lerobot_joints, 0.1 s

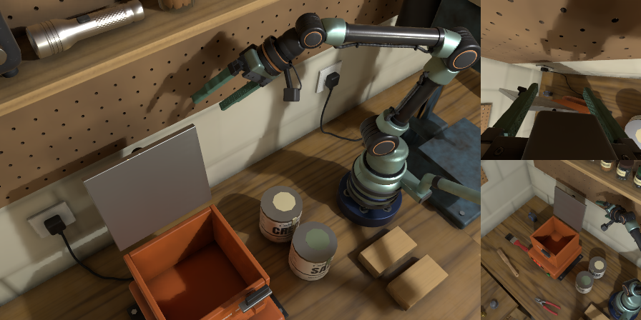R joints 28 -26 108 48 66, 372 -199 455, 68 -36 -64, -71 -8 -70, 80. Camera 671 335 1065, -34 -50 -80, -82 57 0
{"j1.pos": 28.2, "j2.pos": -26.2, "j3.pos": 107.9, "j4.pos": 48.3, "j5.pos": 66.0, "grip.pos": 100}

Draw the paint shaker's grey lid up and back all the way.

{"done": true}
